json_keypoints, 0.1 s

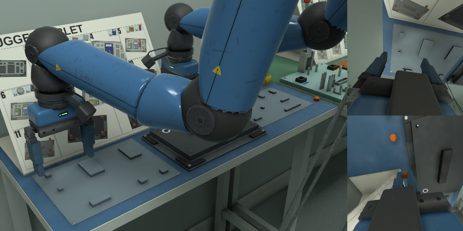R 531 -10 54, 0 -1 -100, -100 0 0, 16. L 457 349 67, 0 0 -100, -1 -100 0, 94. Base. Camera -173 591 487, 69 -57 -45, -64 -77 0
{"right": {"points": [530.6, -9.6, 174.0, 548.6, -10.4, 54.0, 513.0, -10.3, 54.0]}, "left": {"points": [457.1, 348.3, 186.9, 456.7, 291.6, 66.7, 457.3, 405.6, 67.1]}, "base": [0.0, 0.0, 0.000]}

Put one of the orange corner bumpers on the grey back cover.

{"right": {"points": [511.0, 38.2, 174.6, 521.4, 37.6, 54.7, 501.4, 37.7, 54.6]}, "left": {"points": [457.0, 348.7, 187.1, 456.6, 292.0, 66.9, 457.1, 406.0, 67.2]}}
